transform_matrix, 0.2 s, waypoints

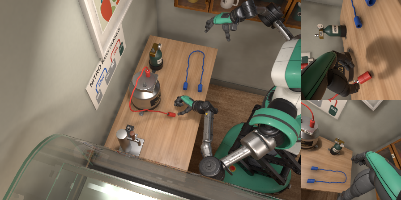R 478 -90 424, 0 0 -100, 100 0 0, 96, tips 15 -12 123, 21 106 124, 4 106 125, -13 107 122, -28 104 102. L 509 203 80, 49 48 -73, -70 71 0, 43, tips 15 -18 125, 24 -75 126, 7 -76 126, -10 -40 66, -22 -39 59. Base. Camera 190 835 1441, 31 -38 -87, -83 -56 -5
right matrix: 0.000 1.000 -0.001 0.478 1.000 0.000 0.000 -0.090 0.000 -0.001 -1.000 0.424; gripper: 0.096; thumb: 0.015 -0.012 0.123; index: 0.021 0.106 0.124; middle: 0.004 0.106 0.125; ring: -0.013 0.107 0.122; little: -0.028 0.104 0.102
left matrix: -0.519 -0.702 0.488 0.509 -0.512 0.712 0.480 0.203 -0.684 -0.001 -0.729 0.080; gripper: 0.043; thumb: 0.015 -0.018 0.125; index: 0.024 -0.075 0.126; middle: 0.007 -0.076 0.126; ring: -0.010 -0.040 0.066; little: -0.022 -0.039 0.059
base: 0.000 0.000 0.000

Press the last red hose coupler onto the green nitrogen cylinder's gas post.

right matrix: 0.000 1.000 -0.001 0.479 1.000 0.000 0.000 -0.090 0.000 -0.001 -1.000 0.424
left matrix: -0.521 -0.700 0.489 0.512 -0.512 0.714 0.477 0.205 -0.683 -0.002 -0.730 0.075; gripper: 0.042; thumb: 0.014 -0.018 0.125; little: -0.021 -0.039 0.059
